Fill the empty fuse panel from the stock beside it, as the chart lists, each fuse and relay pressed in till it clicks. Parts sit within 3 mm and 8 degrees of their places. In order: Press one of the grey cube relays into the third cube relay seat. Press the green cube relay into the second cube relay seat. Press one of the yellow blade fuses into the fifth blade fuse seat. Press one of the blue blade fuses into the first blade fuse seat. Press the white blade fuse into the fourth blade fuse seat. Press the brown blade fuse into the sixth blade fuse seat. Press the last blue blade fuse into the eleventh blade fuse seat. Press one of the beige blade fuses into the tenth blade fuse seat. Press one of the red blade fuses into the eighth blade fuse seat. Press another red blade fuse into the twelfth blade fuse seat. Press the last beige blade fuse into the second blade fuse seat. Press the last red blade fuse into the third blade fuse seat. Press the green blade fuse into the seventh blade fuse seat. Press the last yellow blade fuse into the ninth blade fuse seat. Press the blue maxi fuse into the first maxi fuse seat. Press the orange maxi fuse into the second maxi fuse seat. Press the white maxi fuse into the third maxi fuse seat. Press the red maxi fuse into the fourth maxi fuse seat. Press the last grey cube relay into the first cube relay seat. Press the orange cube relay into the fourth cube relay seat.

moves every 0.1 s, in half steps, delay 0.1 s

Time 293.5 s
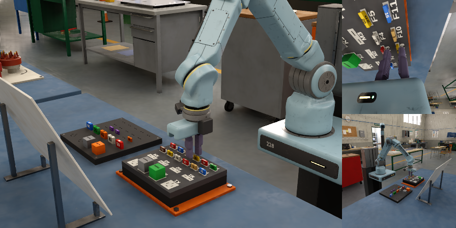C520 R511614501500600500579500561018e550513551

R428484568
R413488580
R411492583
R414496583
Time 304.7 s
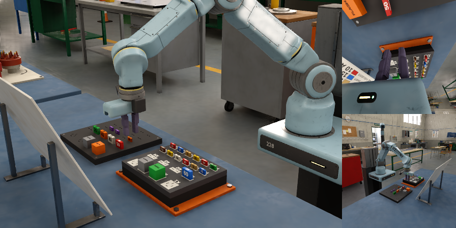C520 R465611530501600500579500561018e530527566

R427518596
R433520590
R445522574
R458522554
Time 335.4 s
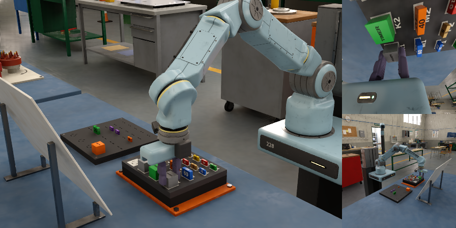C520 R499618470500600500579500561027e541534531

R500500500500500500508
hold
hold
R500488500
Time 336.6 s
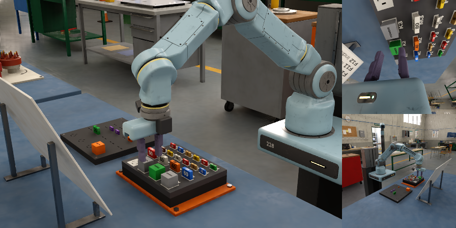C520 R485608487500600500579500561035e537529544

R427506589
R429508590
R431510586
R427514589
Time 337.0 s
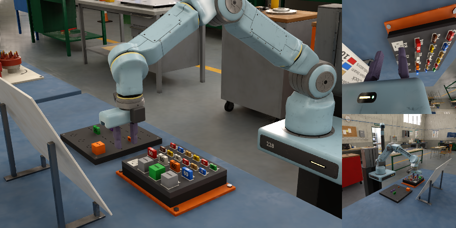C520 R468609506500600499579500561035e529533554

R428518587
R434520581
R445522567
R463524547
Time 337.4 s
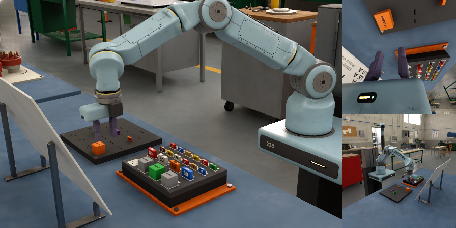C520 R453613524500600499579500561035e522541561

R477522528
R490522512
R497526505
R499530502
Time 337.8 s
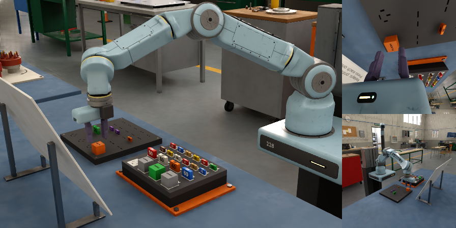C520 R449618529500600499579500561035e519545563

R498528499
R499522497
R499514497
R498508499
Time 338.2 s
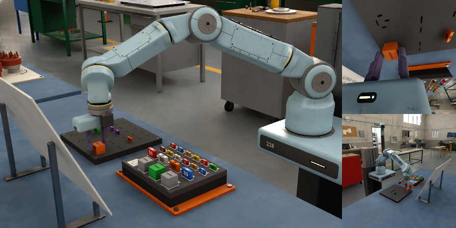C520 R448624529500600499579500561035e518547562

hold
hold
hold
R500500500500500500465
hold
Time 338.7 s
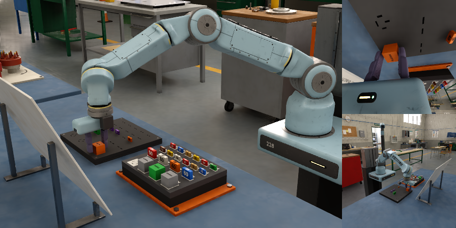C520 R448624529500600499579500561035e518547562

hold
hold
hold
hold
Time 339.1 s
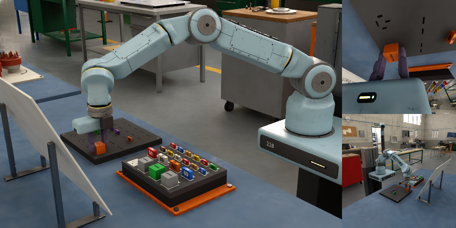C520 R448624529500600499579501561027e518547562

R500492500
R500480500
R506466494
R515460484
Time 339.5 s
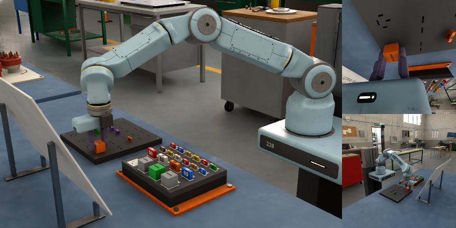C520 R449620529500600499579501561027e519545562

R531460466
R547460445
R561466430
R565474428
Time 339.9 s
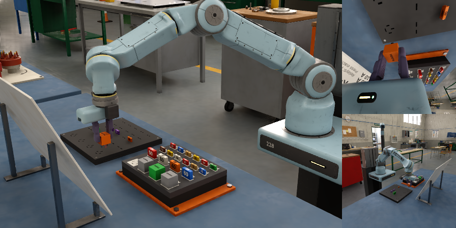C520 R458612518500600499579501561027e525537558

R565482428
R561490430
R554498437
R543506451
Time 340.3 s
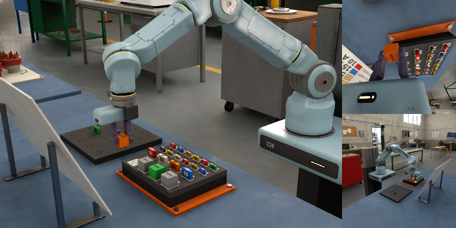C520 R471610505500600500579500561027e532531551

R530512467
R517514480
R508512491
R502508497
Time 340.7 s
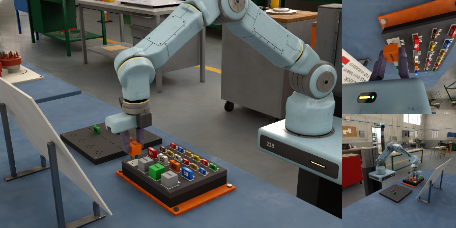C520 R477612498500600500579500561027e533531548

hold
hold
R500500500
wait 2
R500502500
R500506500
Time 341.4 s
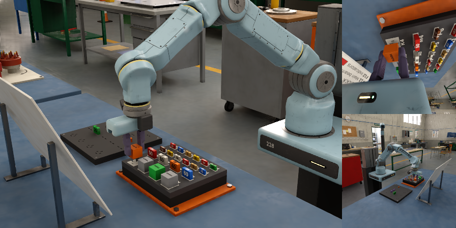C520 R477613498500600500579500561027e533531548

R500508500
R500508500
R500510500
R500512500
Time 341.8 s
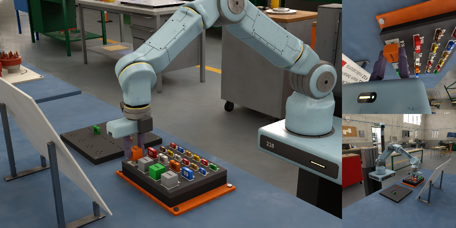C520 R477615498500600500579500561027e533532548

hold
R500506500
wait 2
R500514500501500498500
R500522500
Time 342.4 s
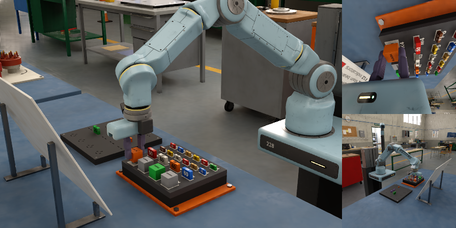C520 R477616498500600500579500561027e533532548

R500528500
R500532500
R500532500
R500522500
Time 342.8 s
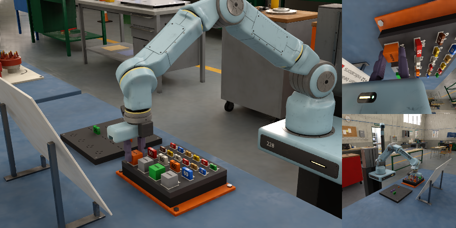C520 R477617498500600499579501561027e532533547

R500512500
R500500500
R500498500
hold
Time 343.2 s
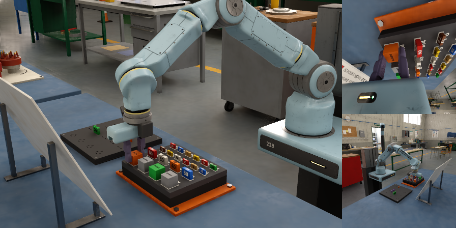C520 R477617498500600500579500561027e532533547

hold
R500498500500500500510
R500498500500500500506
hold
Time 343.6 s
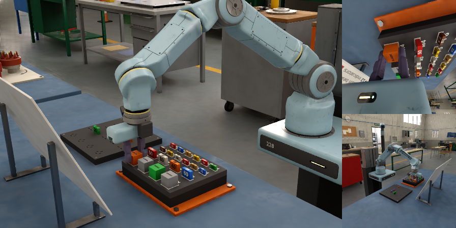C520 R477617498501600500579500561033e532533547

hold
R500488500
R500470500
R502452501
